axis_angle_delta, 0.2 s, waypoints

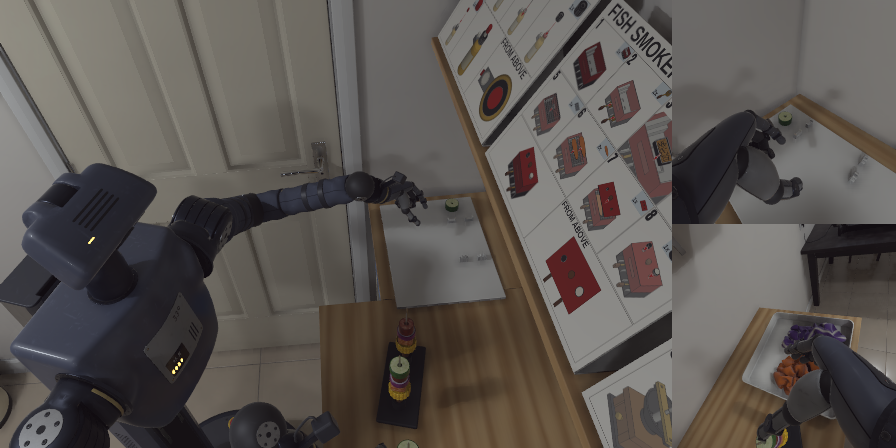R 540 -147 1177, 57 51 -64, 44 -85 -28, 96, tips 15 -12 123, 21 106 124, 4 106 125, -13 107 122, -28 104 102. L 454 622 970, 59 -8 -81, -13 -99 0, 34, tips 15 -13 124, 15 -81 125, 6 -43 74, -10 -40 66, -22 -39 60. Base. Camera 594 -372 1967, -25 65 -72, 96 28 -8

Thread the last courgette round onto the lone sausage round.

right position: 0.0 -0.1 0.0
left position: 0.9 5.1 -1.3; rotation: 0.00 0.00 1.00 7.5; gripper: 3.4; thumb: 0.0 0.0 0.0; index: 0.0 0.0 0.0; middle: 0.0 0.0 0.0; ring: 0.0 0.0 0.0; little: 0.0 0.0 0.0
base: 0.0 0.0 0.0
